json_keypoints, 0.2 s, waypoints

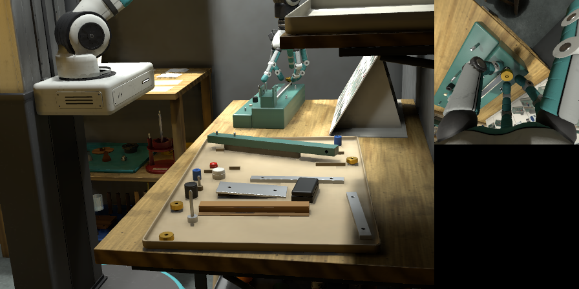R 519 473 88, 0 0 -100, 96 -26 0, 34, tips 0 -25 147, 112 -36 129, 15 20 146, -15 20 146, -110 -35 132. Base. Camera 764 -1410 438, -24 93 -29, 97 24 -6
{"arm": {"points": [518.7, 473.0, 207.5, 492.9, 480.0, 87.4, 545.1, 465.7, 87.6], "thumb": [0.0, -25.1, 146.7], "index": [112.5, -36.4, 129.4], "middle": [14.5, 20.2, 146.5], "ring": [-14.6, 20.5, 146.3], "little": [-109.6, -35.4, 132.3]}, "base": [0.0, 0.0, 0.000]}

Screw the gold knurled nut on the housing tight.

{"arm": {"points": [518.6, 473.1, 207.4, 492.1, 474.9, 87.3, 545.6, 470.9, 87.4], "thumb": [0.0, -25.0, 146.7], "index": [112.4, -36.5, 129.5], "middle": [14.5, 20.0, 146.5], "ring": [-13.9, 20.3, 146.2], "little": [-113.5, -36.5, 128.3]}, "base": [0.0, 0.1, 0.000]}
